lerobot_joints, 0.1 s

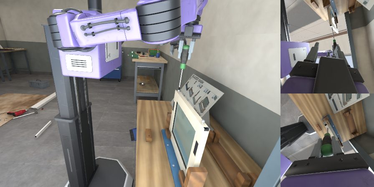R joints 96 23 106 93 -29 -139 -132, 465 -38 439, -2 0 -100, 98 -20 -1, 30. L joints 143 66 33 101 12 -85 92, 461 220 439, -12 -85 -52, 89 -33 33, 55. Torso joints 837. Base. Camera 353 -678 496, -11 92 -37, 99 13 5
{"right_j1.pos": 96.1, "right_j2.pos": 22.7, "right_j3.pos": 106.2, "right_j4.pos": 93.5, "right_j5.pos": -28.9, "right_j6.pos": -139.0, "right_j7.pos": -132.0, "right_grip.pos": 32, "left_j1.pos": 142.8, "left_j2.pos": 65.8, "left_j3.pos": 33.5, "left_j4.pos": 101.1, "left_j5.pos": 12.4, "left_j6.pos": -85.0, "left_j7.pos": 92.0, "left_grip.pos": 59, "t1.pos": 836.9, "forward.pos": 0.0, "left.pos": 0.0, "turn_left.pos": 0.0}

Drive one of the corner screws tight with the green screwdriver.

{"right_j1.pos": 99.9, "right_j2.pos": 24.3, "right_j3.pos": 100.9, "right_j4.pos": 94.0, "right_j5.pos": -30.9, "right_j6.pos": -131.2, "right_j7.pos": -115.3, "right_grip.pos": 0, "left_j1.pos": 142.5, "left_j2.pos": 65.5, "left_j3.pos": 33.6, "left_j4.pos": 100.8, "left_j5.pos": 12.6, "left_j6.pos": -85.1, "left_j7.pos": 91.8, "left_grip.pos": 59, "t1.pos": 836.8, "forward.pos": -0.1, "left.pos": 0.0, "turn_left.pos": 0.0}
